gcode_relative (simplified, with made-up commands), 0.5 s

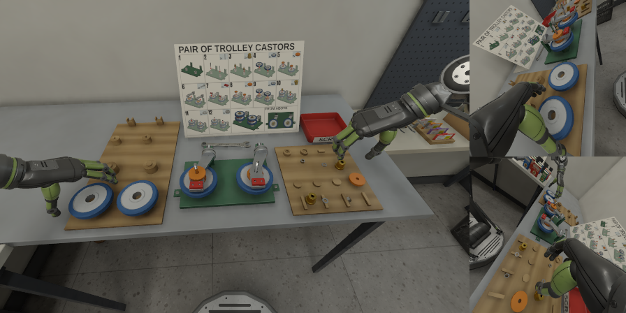R 432 -296 128, 0 3 -100, 8 100 3, 55, tips 15 12 125, 24 82 126, 6 82 125, -10 40 66, -21 39 60. L 354 364 60, 1 0 -100, -69 72 -1, 96, tips 15 19 119, 21 -113 120, 4 -114 121, -12 -114 117, -28 -111 97. Base. Head 0 48. Camera 100 0 489, 67 0 -74, 0 -100 0

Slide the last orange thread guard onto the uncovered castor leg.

T1 G91 G1 X3.6 Y-52.0 Z-78.2 A-0.3 B0.0 C-1.0 S55.8
T2 G91 G1 X0.0 Y-0.5 Z0.2
